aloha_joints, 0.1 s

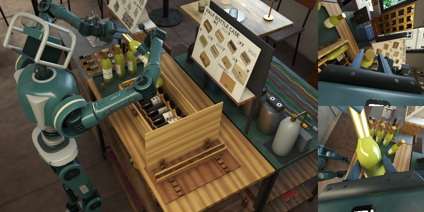R joints 107 20 -93 66 -44 73 -67, 533 24 410, -9 66 -75, 93 31 17, 57. L joints 125 43 -96 126 58 -73 -37, 495 99 481, 89 -16 -44, 29 -54 79, 40. Torso joints 509. Base. Camera -240 -1199 1483, 41 56 -72, 81 -59 0
[2.183, 0.752, -1.673, 2.192, 1.020, -1.275, -0.651, 0.37, 1.873, 0.346, -1.617, 1.155, -0.772, 1.274, -1.174, 0.52, 0.509, 0.000, 0.000, 0.000]

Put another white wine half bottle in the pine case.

[2.199, 0.765, -1.663, 2.221, 1.042, -1.296, -0.656, 0.50, 1.865, 0.366, -1.617, 1.166, -0.781, 1.268, -1.191, 0.43, 0.509, 0.000, 0.000, 0.000]
